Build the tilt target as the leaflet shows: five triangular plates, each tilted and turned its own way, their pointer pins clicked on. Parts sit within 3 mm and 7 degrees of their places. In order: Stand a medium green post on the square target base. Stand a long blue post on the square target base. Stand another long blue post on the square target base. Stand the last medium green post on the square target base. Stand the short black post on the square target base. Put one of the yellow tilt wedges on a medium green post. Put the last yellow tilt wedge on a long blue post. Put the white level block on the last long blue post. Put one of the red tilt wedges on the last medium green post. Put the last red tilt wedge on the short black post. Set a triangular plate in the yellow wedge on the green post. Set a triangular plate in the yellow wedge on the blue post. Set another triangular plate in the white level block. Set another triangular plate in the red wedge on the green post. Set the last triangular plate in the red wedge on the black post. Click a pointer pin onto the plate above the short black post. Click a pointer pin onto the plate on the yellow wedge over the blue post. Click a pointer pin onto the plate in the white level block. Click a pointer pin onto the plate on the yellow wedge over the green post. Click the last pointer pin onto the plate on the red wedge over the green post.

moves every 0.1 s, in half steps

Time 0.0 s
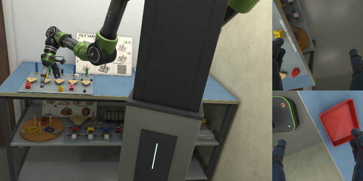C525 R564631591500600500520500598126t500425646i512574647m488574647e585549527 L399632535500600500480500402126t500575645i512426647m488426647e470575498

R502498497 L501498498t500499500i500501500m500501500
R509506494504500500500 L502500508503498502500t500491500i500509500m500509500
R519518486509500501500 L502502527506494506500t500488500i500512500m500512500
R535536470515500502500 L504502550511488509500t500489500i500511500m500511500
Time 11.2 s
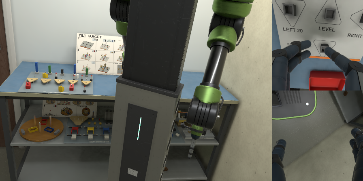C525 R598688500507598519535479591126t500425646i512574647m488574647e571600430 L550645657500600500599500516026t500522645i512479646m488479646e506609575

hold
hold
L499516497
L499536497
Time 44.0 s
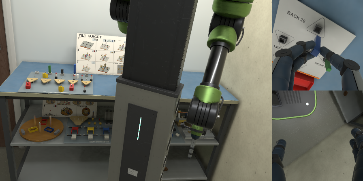C525 R598689500507598519535479591126t500425646i512574647m488574647e571599430 L553634679499600499586501550006t500512645i512487647m488489646e511596590

L488508526495492504500
L487512527494490506500
L489514521497490505500
L492510512498494503500t500494498i500509496m500501499
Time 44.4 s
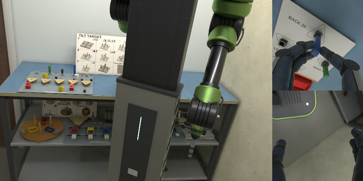C525 R598689500507598519535479591126t500425646i512574647m488574647e571599430 L551636684497600496583505555006t500512645i512487647m488489646e512592595

L496506502499496502500t500495498
L498502499
Li500508497
hold
hold
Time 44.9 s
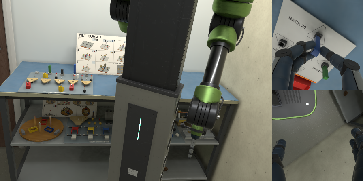C525 R598688500507598519535479591126t500425646i512574647m488574647e571599430 L551637684496600496583506556006t500512645i512488646m488489646e512591595

hold
L499498497503500499500
L499500497506500499500
L499502497506500499500
L498502499
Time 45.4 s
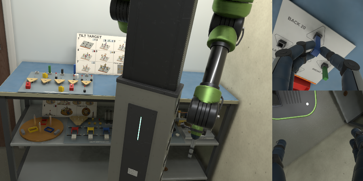C525 R598689500507598519535479591126t500425646i512574647m488574647e571599430 L551637684497600498583504556006t500512645i512488646m488489646e512593594

L498504499
L498506499
L499510497
L499510497
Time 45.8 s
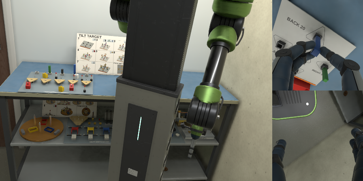C525 R598689500507598519535479591126t500425646i512574647m488574647e571599430 L551638684497600498583504556006t500512645i512488646m488489646e512593594

L499512497
L499512497
L499512497
L501512498
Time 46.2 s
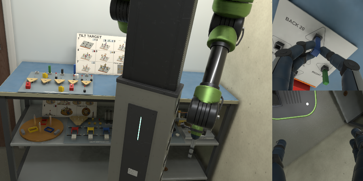C525 R598689500507598519535479591126t500425646i512574647m488574647e571599430 L551641684497600498583504556006t500512645i512488646m488489646e512593593

L500508500
hold
L499502497
hold
hold
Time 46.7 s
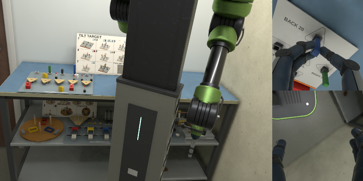C525 R598689500507598519535479591126t500425646i512574647m488574647e571599430 L551642684497600498583504556006t500511645i512488646m488489646e512593593

Lt500497499i500504498m500500501
Lt500501500i500501500m500501500
Lt500502500i500499500m500499500
Lt500503500i500497500m500497499
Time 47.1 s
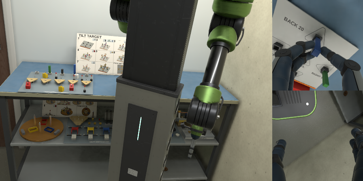C525 R598689500507598519535479591126t500425646i512574647m488574647e571600430 L551642684497600498583504556008t500513645i512487647m488489646e512593593

Lt500504500i500496500m500495500
Lt500508500i500492500m500491500
Lt500508500i500494500m500492501
hold
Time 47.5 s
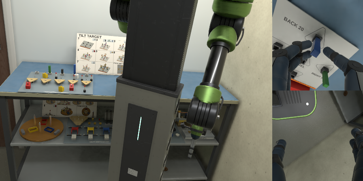C525 R598688500507598519535479591126t500425646i512574647m488574647e571599430 L551643684497600498583504556023t500521645i512480646m488481646e512593593

hold
hold
Lm500499500
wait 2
L498484499
L498470499
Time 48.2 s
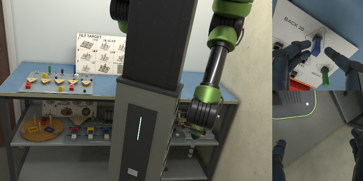C525 R598689500507598519535479591126t500425646i512574647m488574647e571599430 L551641684497600498583504556026t500522645i512479646m488479646e512593593

L492448497
L481438493501498498500
L446442480501496498500
L412458467501492498500
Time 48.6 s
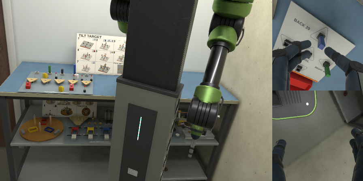C525 R598689500507598519535480591126t500425646i512574647m488574647e571599430 L546632682498600499582503557027t500522645i512479646m488479646e510594593

L387474461501488498500
L377484459501484498500
L377490459501480498500
L378492458501480498500
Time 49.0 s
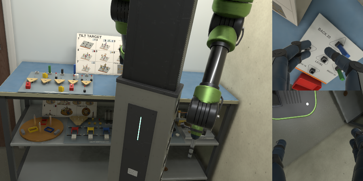C525 R598688500507598519535479591126t500425646i512574647m488574647e571599430 L527629676499600500577501564027t500522645i512479646m488479646e500603585

L378494458501480498500
L378496458500480500500
L378496458500478500500
L378496458500478500500
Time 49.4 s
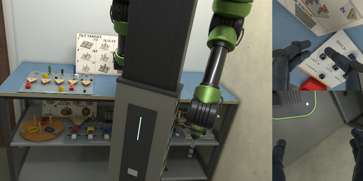C525 R598688500507598519535479591126t500425646i512574647m488574647e571600430 L506629669500600501568499573027t500522645i512479646m488479646e492609577

L378498458500480500500
L378500458500480500500
L378500458500480500500
L378498458500480500500
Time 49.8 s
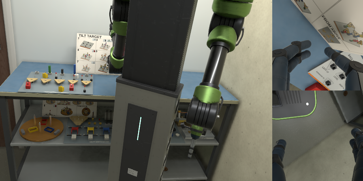C525 R598688500507598519535479591126t500425646i512574647m488574647e571600430 L482629661501600501557498582027t500522645i512479646m488479646e484613571

L378500458502480501500
L378500458502480501500
L379502456499480502500
L378502458499480502500
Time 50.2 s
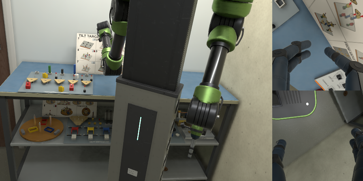C525 R598688500507598519535479591126t500425646i512574647m488574647e571600430 L460629653500600502547498588027t500522645i512479646m488479646e478615566

L379502459499480502500
L379502459499478502500
L379504459497478501500
L378504458497478501500
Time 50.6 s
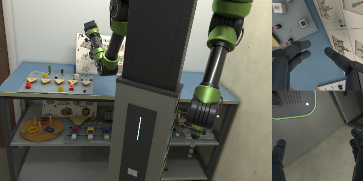C525 R598688500507598519535479591126t500425646i512574647m488574647e571600430 L438630646500600501535499594027t500522645i512479646m488479646e471615563

L378506458500480500500
L380506457500482500500
L390508461499486502500
L401510465497490501500
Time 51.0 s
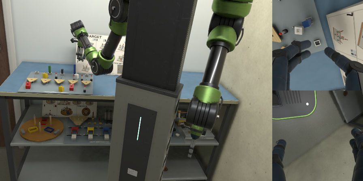C525 R597688500507598519535479591126t500425646i512574647m488574647e571600430 L418631639501600501525499597027t500522645i512479646m488479646e464613561

L423514472
L445516479
L470510488
hold
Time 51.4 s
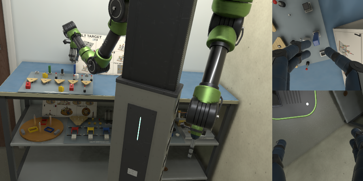C525 R597688500507598519535479591126t500425646i512574647m488574647e571600430 L408634635501600500524500597027t500522645i512479646m488479646e459612561

hold
hold
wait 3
L504498498
hold
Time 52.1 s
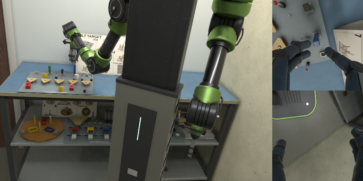C525 R597688500507598519535479591126t500425646i512574647m488574647e571600430 L408634635500600500523500597027t500522645i512479646m488479646e459612561

hold
L503498499
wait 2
L503512499
L504528498
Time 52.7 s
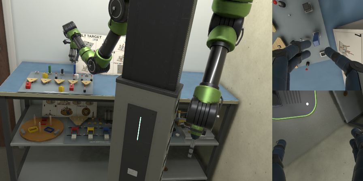C525 R597688500507598519535479591126t500425646i512574647m488574647e571600430 L408634636500600500523500597027t500522645i512479646m488479646e459612561

L504544498
L501546498
L501538498
L501526498
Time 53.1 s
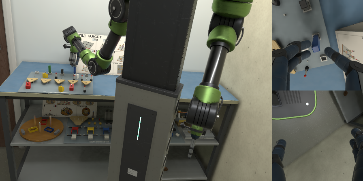C525 R597688500507598519535479591126t500425646i512574647m488574647e571600430 L409642635501600500523500597027t500522645i512479646m488479646e461613559

hold
hold
hold
Lt500497500i500504500m500504500
Lt500489500i500511500m500511500
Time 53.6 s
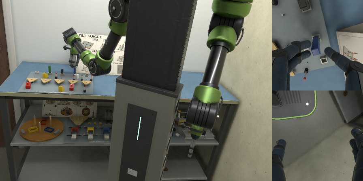C525 R597688500507598519535479591126t500425646i512574647m488574647e571600430 L408644635500600500523500597026t500522645i512479646m488479646e461613559

hold
Lt500498499i500502499m500502499
Lt500499500i500503500m500502500
Lt500498499i500502499m500502499
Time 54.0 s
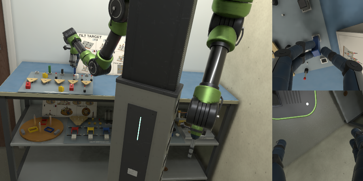C525 R597688500507598519535479591126t500425646i512574647m488574647e571600430 L408644635500600500523500597011t500515645i512487646m488486646e461613559

Lt500493499i500506499m500506499
Lt500490497i500507498m500508498
Li500506498
Li500505498m500509497
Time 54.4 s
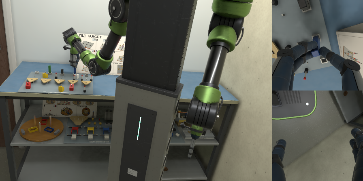C525 R597688500507598519535479591126t500425646i512574647m488574647e571600430 L408644635500600500523500597005t500511644i512491646m488487647e461613559

hold
hold
L503486499
L503472499
L506448499
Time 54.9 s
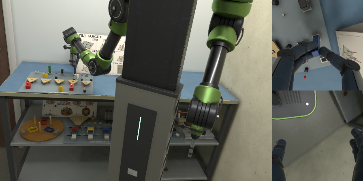C525 R597688500507598519535479591126t500425646i512574647m488574647e571600430 L409642636500600500523500597005t500512644i512491645m488488647e461613559

L515434502
L553438510502508501500
L593456521502518501500
L623474526503530502500
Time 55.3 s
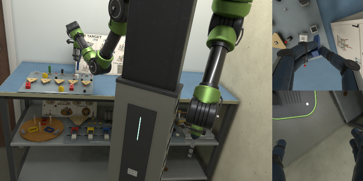C525 R597688500508598519535479591126t500425646i512574647m488574647e571600430 L416632637500600501528499596005t500511644i512491645m488488647e462613561

L633484526502538501500
L633490523502544501500
L632494520502546501500i500503499m500510496
L632494520503548499500
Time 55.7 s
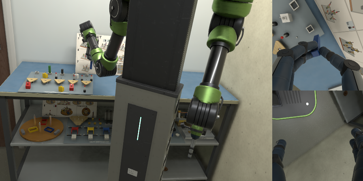C525 R598688500507598519535479591126t500425646i512574647m488574647e571600430 L439630642498600502550499586005t500511644i512491645m488488647e470615561

L633496518503548499500
L633496518501548498500
L634496517500548500500
L634496517500548500500
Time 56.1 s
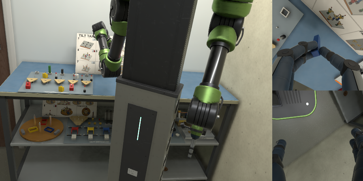C525 R598688500507598519535479591126t500425646i512574647m488574647e571600430 L462630646499600503573499568005t500512644i512491645m488488647e477616562

L635498515501548498500
L633498514501548498500
L635498512501548498500
L635498512500548500500
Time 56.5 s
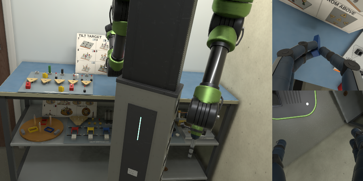C525 R598688500507598519535479591126t500425646i512574647m488574647e571600430 L483630649500600504588499547005t500512644i512491645m488488647e484615565

L634498509498548499500
L634498509498548499500
L634498509498548499500
L633500507498548499500
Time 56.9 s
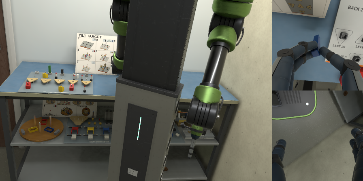C525 R598688500507598519535479591126t500425646i512574647m488574647e571600430 L507630652500600503598499519005t500512644i512491645m488488647e491613571

L633500507500548500500
L632502506499548502500i500502500m500511496
L632504506497546501500
L624504503497538501500
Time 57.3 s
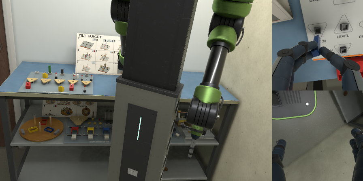C525 R598688500507598519535479591126t500425646i512574647m488574647e571600430 L533631654500600501599500486005t500512644i512491646m488488647e500609578

L612506503498528499500
L589510502498518499500
L565514501
L536510499500504500500
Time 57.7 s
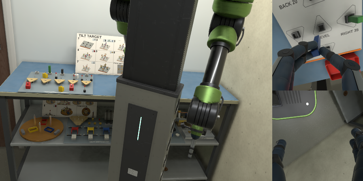C525 R598689500507598519535479591126t500425646i512574647m488574647e571600430 L550633655500600500596500473005t500512644i512491646m488488647e508604582

hold
hold
L499498497501500498500
hold
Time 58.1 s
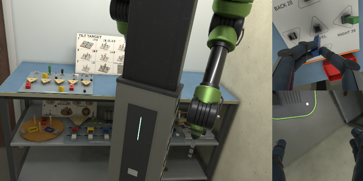C525 R598688500507598519535479591126t500425646i512574647m488574647e571600430 L552634655500600500596500472005t500512644i512491646m488488647e509604582

L500500500
L505500508499502502500
L506502516500504504500
L510506525498508506500
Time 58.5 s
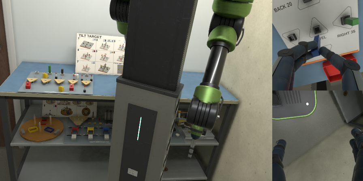C525 R598688500507598519535479591126t500425646i512574647m488574647e571600430 L553634656499600500596501471005t500512644i512491646m488488647e510603583

L509512530498512506500
L508512524500512504500
L505510515
L502506504501504503500
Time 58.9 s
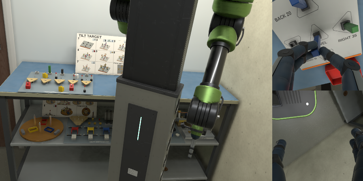C525 R598689500507598519535479591126t500425646i512574647m488574647e571600430 L554636660496600499594503466005t500512644i512491646m488488647e512599588

L500502500
hold
L499500497
hold
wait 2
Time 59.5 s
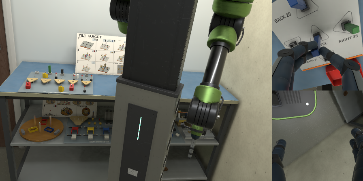C525 R598689500507598519535479591126t500425646i512574647m488574647e571600430 L554637661495600499593504465005t500512644i512491646m488488647e512598588

L498498499
L497498498
hold
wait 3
L499502497
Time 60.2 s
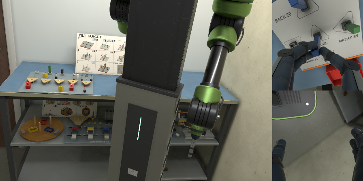C525 R598689500507598519535479591126t500425646i512574647m488574647e571600430 L554637661495600499593504465005t500512644i512491646m488488647e512598588

L499504497
L499506497
L498506499m500511495
L498508499
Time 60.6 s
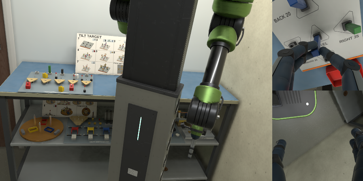C525 R598689500507598519535479591126t500425646i512574647m488574647e571600430 L554638661495600499593504465005t500512644i512491646m488488647e512599588

L498510499
L499512497
L499512497
L499512497
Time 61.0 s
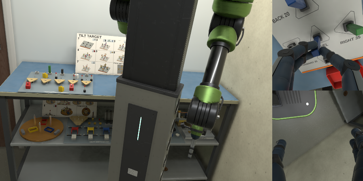C525 R598689500507598519535479591126t500425646i512574647m488574647e571600430 L554640661495600499593504465005t500512644i512491646m488488646e512599587

L499512497
L499510497
L498506499
hold
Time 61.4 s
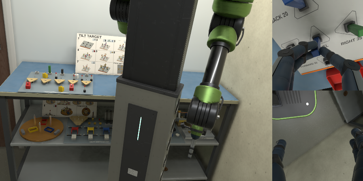C525 R598688500507598519535479591126t500425646i512574647m488574647e571599430 L554642661495600499593504465005t500512644i512491646m488488646e512599587

L498502499
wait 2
Lt500497499i500501500m500506498
Lt500501500i500499500m500500501
Lt500502500i500498500m500498500
Lt500503500i500497500m500497500
Lt500503500i500496500m500496499
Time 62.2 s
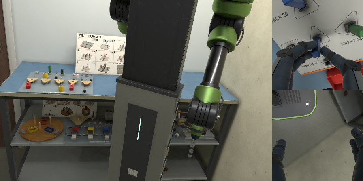C525 R598689500507598519535479591126t500425646i512574647m488574647e571600430 L554643661495600499593504465010t500514645i512489646m488486647e512599587

Lt500508500i500490500m500492499
Li500490500m500493500
Lt500506501
hold
